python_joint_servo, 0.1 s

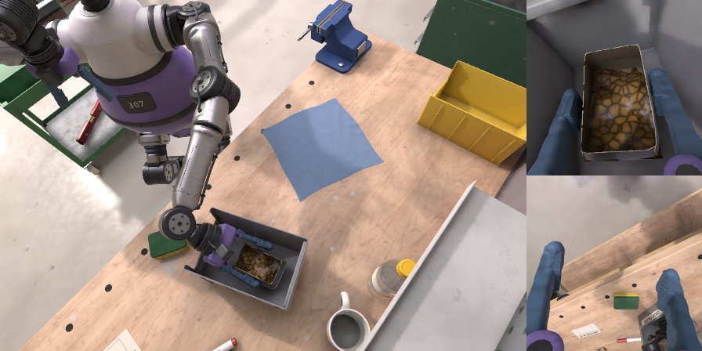R joints 127 5 -83 80 125 -105 81, 375 31 270, 0 0 -100, 0 100 0, 100. L joints 99 15 -120 39 -118 80 95, 746 393 62, 34 74 -59, 91 -42 0, 72. Torso joints 130. Camera 896 475 783, -46 -7 -89, 6 99 -11
right.servo_j([2.215, 0.091, -1.452, 1.389, 2.190, -1.827, 1.420])
right.gripper.move(0.100)
left.servo_j([1.734, 0.261, -2.088, 0.686, -2.056, 1.403, 1.653])
left.gripper.move(0.072)
torso.move(0.130)

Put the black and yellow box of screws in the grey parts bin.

right.servo_j([2.215, 0.092, -1.451, 1.392, 2.190, -1.826, 1.422])
left.servo_j([1.734, 0.268, -2.090, 0.702, -2.060, 1.405, 1.665])
left.gripper.move(0.064)
